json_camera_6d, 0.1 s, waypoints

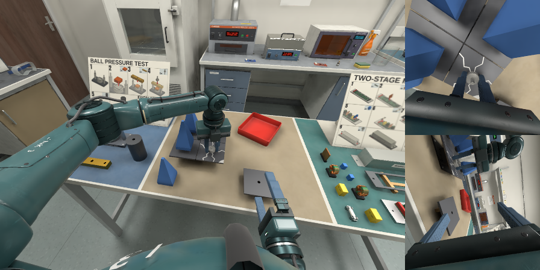R 166 150 439, 1 -64 77, 0 -77 -64, 110. L 34 50 607, -1 74 67, 99 -10 12, 26. Base. Camera 515, 0 -74 -67
{"right": {"position": [0.166, 0.150, 0.439], "rotation": [-1.000, -0.011, 0.006, 0.004, -0.767, -0.642], "gripper": 0.110}, "left": {"position": [0.034, 0.050, 0.607], "rotation": [-0.153, -0.665, 0.731, 0.988, -0.099, 0.117], "gripper": 0.026}, "base": [0.000, 0.000, 0.000]}

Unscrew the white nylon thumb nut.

{"right": {"position": [0.166, 0.149, 0.439], "rotation": [-1.000, -0.004, 0.007, -0.001, -0.766, -0.643], "gripper": 0.110}, "left": {"position": [0.034, 0.049, 0.606], "rotation": [-0.231, -0.655, 0.719, 0.973, -0.151, 0.174], "gripper": 0.021}, "base": [0.001, 0.000, 0.000]}
